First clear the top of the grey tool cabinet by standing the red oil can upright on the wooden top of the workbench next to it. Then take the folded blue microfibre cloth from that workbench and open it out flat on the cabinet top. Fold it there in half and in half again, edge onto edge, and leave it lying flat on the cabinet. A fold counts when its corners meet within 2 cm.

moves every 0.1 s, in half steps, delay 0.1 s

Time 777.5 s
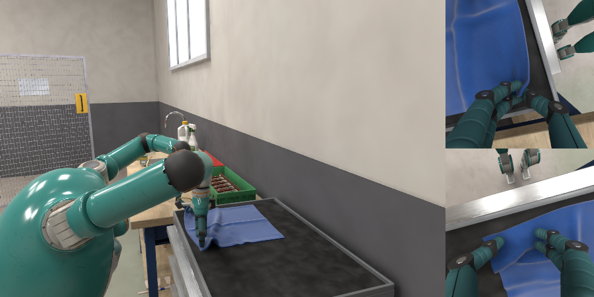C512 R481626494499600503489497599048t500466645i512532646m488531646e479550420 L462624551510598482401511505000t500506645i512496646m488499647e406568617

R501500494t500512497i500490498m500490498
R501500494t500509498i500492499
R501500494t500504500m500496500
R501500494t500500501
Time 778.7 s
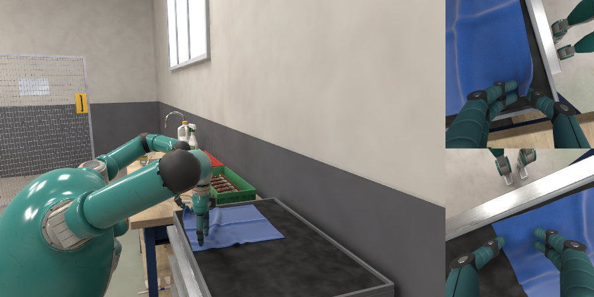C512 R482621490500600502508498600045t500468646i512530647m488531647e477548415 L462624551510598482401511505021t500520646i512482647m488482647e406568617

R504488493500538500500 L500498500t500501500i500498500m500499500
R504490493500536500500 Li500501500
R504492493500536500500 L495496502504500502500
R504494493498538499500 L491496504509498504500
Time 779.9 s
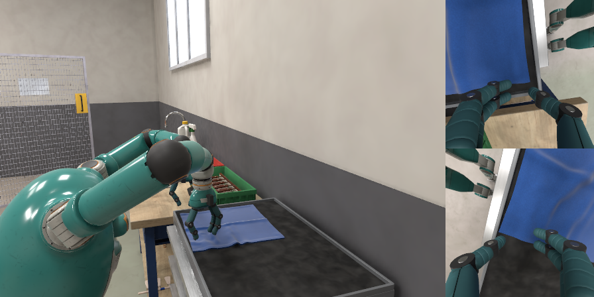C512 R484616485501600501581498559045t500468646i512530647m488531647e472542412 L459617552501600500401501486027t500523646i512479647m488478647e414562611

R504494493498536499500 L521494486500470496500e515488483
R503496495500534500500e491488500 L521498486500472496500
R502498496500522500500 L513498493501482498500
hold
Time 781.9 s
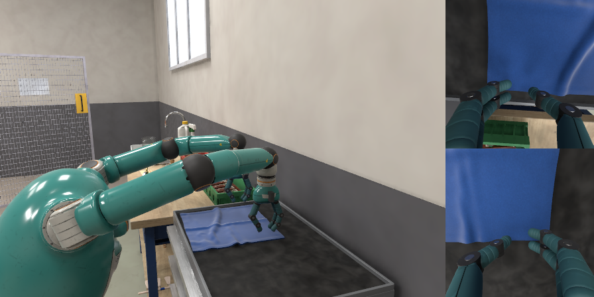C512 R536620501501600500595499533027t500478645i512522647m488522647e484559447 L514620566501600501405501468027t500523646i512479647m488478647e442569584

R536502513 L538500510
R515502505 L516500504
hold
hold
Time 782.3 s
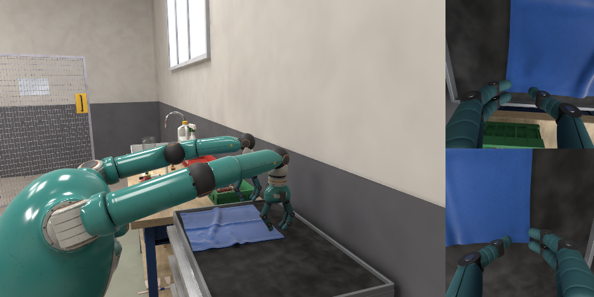C512 R544620504501600501595499532027t500478645i512522647m488522647e483566458 L523620568502600500405502469027t500523646i512479647m488478647e447571572

R501502498 L502502501
R497512496 L502514501
R490524493 L499526502
R488530492 L499530502
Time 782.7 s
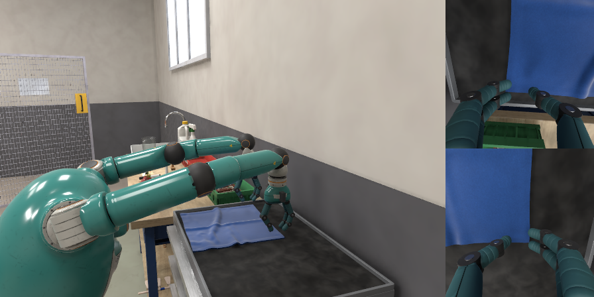C512 R543622503501600500595499532027t500478645i512522647m488522647e484566455 L523622568502600501405502469027t500523646i512479647m488478647e447572573

R490526493 L499528502
R494516495 L499518502
hold
hold
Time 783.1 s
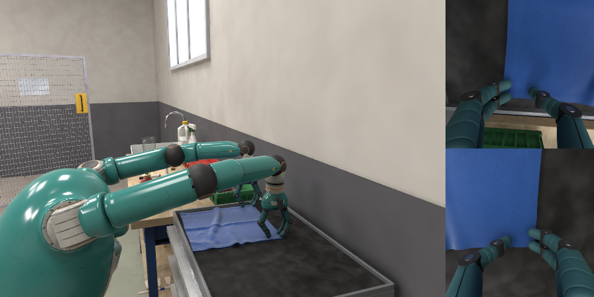C512 R541626502502600501595498532027t500478645i512522647m488522647e485565451 L522627569502600501405503469027t500523646i512479647m488478647e447574575

hold
Rt500499501i500499500m500499500 L500502500
L500504500
Rt500498501 L502506501
L502506501
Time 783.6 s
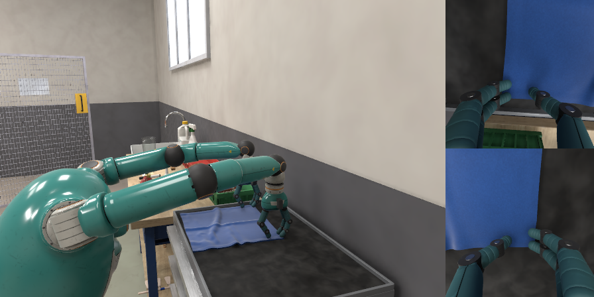C512 R541626502502600501595498532026t500478646i512522647m488522647e485565451 L522627569502600500405503469027t500523646i512479647m488478647e447575575

Ri500500499 L501506498
L500508500
Rt500505500i500495500m500495500 Lt500495500i500505500m500505500
Ri500496501
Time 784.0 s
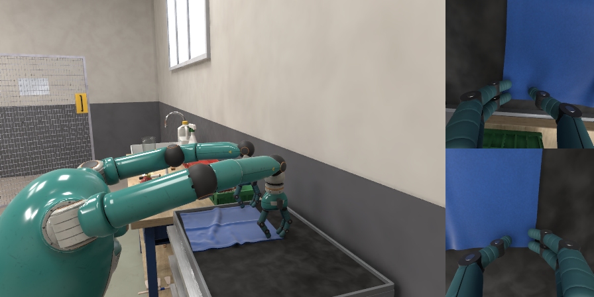C512 R541626502502600501595498532026t500478646i512521646m488521647e485565451 L522628568503600500405503469027t500523646i512479647m488479647e447575575

Rt500505500m500495500 Lt500495500m500505500
Rt500505500i500495500m500495500 Lt500495500i500505500m500505500
Rt500505500i500495500m500495500 Lt500495500i500505500m500505500
R500504500t500505500i500495500m500495500 L502506501t500495500m500505500
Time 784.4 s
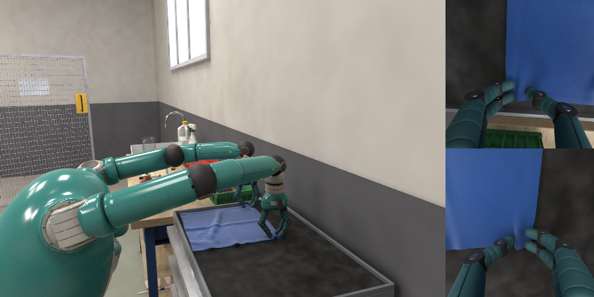C512 R541626502502600501595498532014t500484645i512516647m488515646e485565451 L522628568503600500405503469015t500517645i512484646m488484647e447575575

Rt500505500i500495500m500495500 Lt500495500i500505500m500505500
R502506501t500505500i500495500m500495500 Lt500495500i500505500m500505500
Rt500505500i500495500m500495500 Lt500495500m500505500
Rt500505500i500495500m500495500 Lt500495500i500505500m500505500
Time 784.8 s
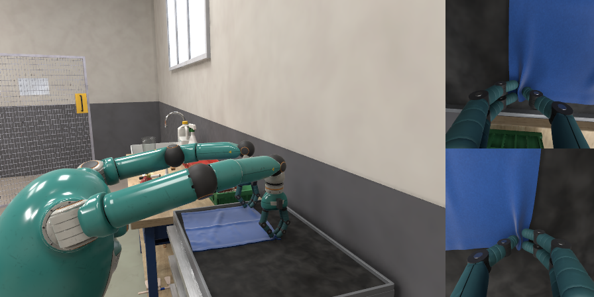C512 R541626502502600501595498532003t500490646i512510647m488510647e485565451 L522628568503600500405503469004t500511646i512490646m488490647e447575575

Rt500505500i500495500m500495500 Lt500495500i500505500m500505500
Rt500501500i500494500m500494500 L502508501t500494500i500505500m500505500
Ri500494499m500493499 Lt500499500i500506500m500506500
R501506498i500493499m500498499 L502508501t500499499i500506500m500507500
Rt500503499i500495499m500496499 Li500507499m500507499
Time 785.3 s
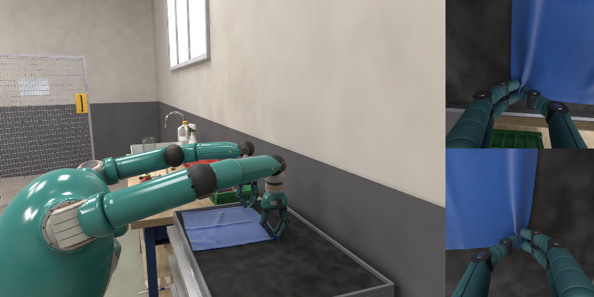C512 R541625502502600501595498532000t500490647i512507648m488508648e485565451 L522627568503600500405503469000t500510647i512493648m488493648e447575575

Rt500512495i500491496m500490496 L500508500t500491496i500506497m500506497
R500506500t500520490i500485492m500484492 Lt500481492i500511494m500511494
Rt500526485i500480489m500479489 Lt500473486i500517490m500517490
L500506500t500472485i500518490m500519489
hold
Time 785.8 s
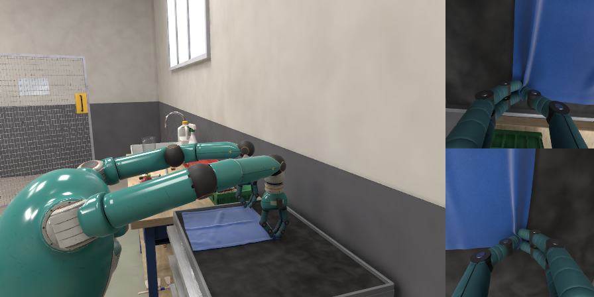C512 R541626502502600501595498532000t500492646i512505647m488507647e485565451 L522628568503600500405503469000t500509646i512495647m488495647e447575575

Rt500524486
hold
L501506503
L501508503
hold
R503508499
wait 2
R493488496501500494500 L494488499503500495500
R481470493502500487500 L484470496505500489500
R470458492505500485500 L472458493507500486500
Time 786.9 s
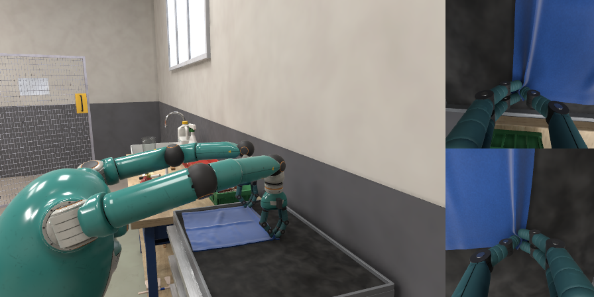C512 R540624501505600501595495532000t500492646i512505647m488506647e485561445 L521626568505600502405505469000t500508646i512495647m488495647e444572581

R462458490505500485500 L462458490505500485500
R455462487504500487500 L454462488504500487500
R447466485504500487500e476448441 L446466487504500487500
R438470480504500487500 L439470483504500487500
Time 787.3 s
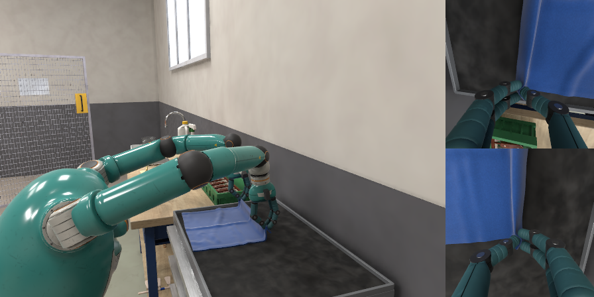C512 R532615499516599505593483532000t500492645i512505647m488506647e481549432 L513617566516598506406517469000t500508646i512495647m488495647e434565594

R430474479504500487500 L432472480504500487500
R427484477504500487500 L427482480504500487500
R427488477504500487500 L426486479504500487500
R424494478504500487500e468472453 L424494478504500487500
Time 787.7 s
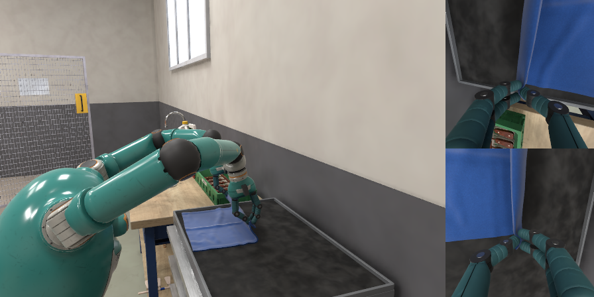C512 R517610495528596509591471531000t500492645i512505647m488506647e474542418 L498611561528596510409529470000t500508646i512495647m488495647e422561604

R422500477504500487500e468474462 L424500478504500487500
R424508478504500488500 L427506480504500487500
R430514479504500487500 L431512481504500487500
R438520480503502486500 L437520482504500488500e472494515
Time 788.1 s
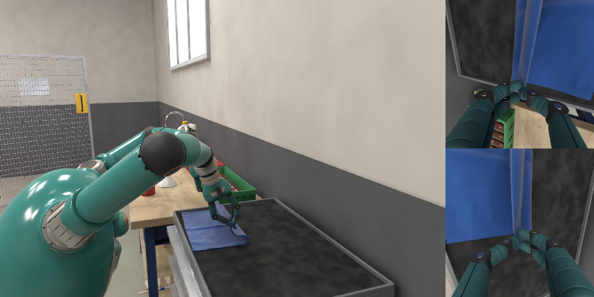C512 R500610490538592513587460529000t500492645i512505647m488506647e468538410 L481611557539591513413541471000t500508646i512495647m488495647e414559610

R444524483504502488500 L445524484504500488500e479494510
R453530486502500492500 L454530488504500491500
R463534488501500494500 L462534490503500495500
R473540491 L472538493
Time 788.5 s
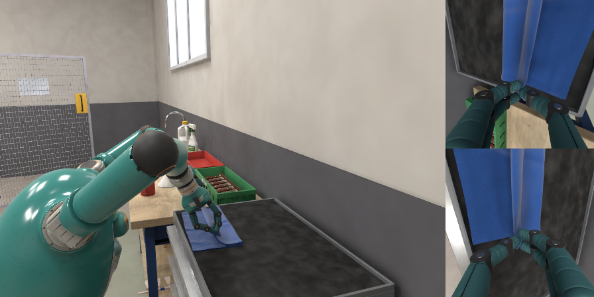C512 R489615486546588515583452528000t500492645i512505647m488506647e467537408 L470616553546587516417549473000t500508646i512495647m488495647e411559611

R479538494 L480538495
R487524496 L488524496
hold
hold
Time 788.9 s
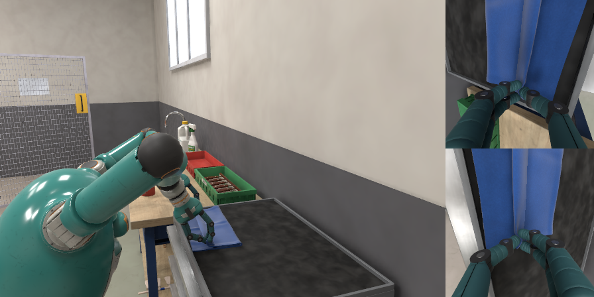C512 R485622485547587515583451528000t500492645i512505647m488506647e469539410 L466623552546587516417549472000t500508646i512495647m488495647e412562612

hold
Rt500523487i500482490m500481490 Lt500476486m500519490
R501498498t500514492i500490494m500489494 L501498503t500484491i500510494m500511494
R501496498t500498498i500505498m500504498 Lt500501497i500495498m500496498
